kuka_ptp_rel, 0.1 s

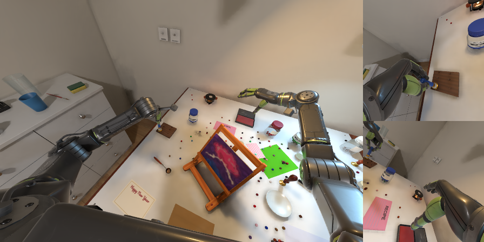R joints 54 28 -13 51 88 -73 -67, 659 -250 167, 28 41 -87, 48 73 50, 96, tips 15 -12 123, 21 106 124, 4 106 125, -13 107 122, -28 104 102. L joints 45 41 -50 110 25 -92 65, 520 217 94, 1 1 -100, -95 -30 -1, 4, tips 16 -38 124, 24 -55 125, 5 -58 125, -10 -41 57, -22 -41 52. Torso joints 388. Base. Head 10 48. Camera 101 13 593, 66 12 -74, 17 -98 0

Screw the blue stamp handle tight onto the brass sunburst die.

R: PTP_REL {A1 0.02, A2 -0.01, A3 -0.01, A4 -0.05, A5 0.00, A6 0.00, A7 -0.02}
L: PTP_REL {A1 -0.12, A2 0.20, A3 0.01, A4 0.40, A5 0.11, A6 0.19, A7 -0.21}
L: GRIP(0.0)
